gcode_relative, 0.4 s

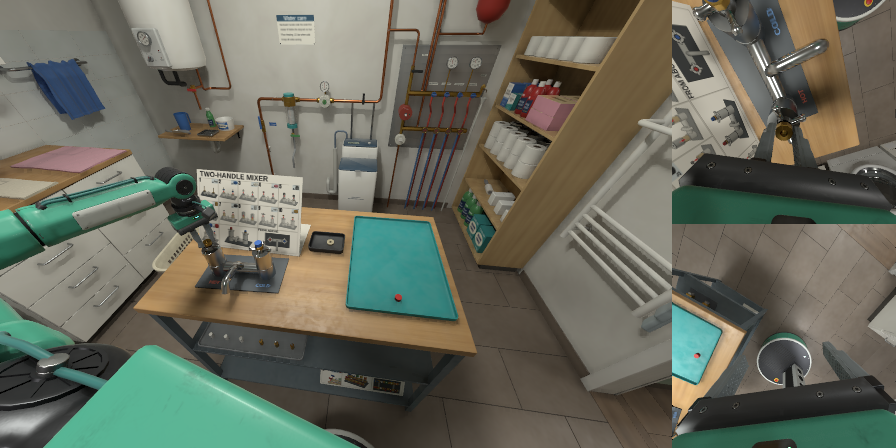R 420 -421 1142, 0 0 -100, -57 -82 0, 110. L 468 595 979, 0 0 -100, -95 32 0, 25. Base. Camera 132 30 1482, 71 26 -65, 35 -94 0

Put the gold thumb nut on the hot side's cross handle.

T2 G91 G1 X-0.1 Y0.4 Z0.0 A0.0 B0.0 C-37.7 S18.8
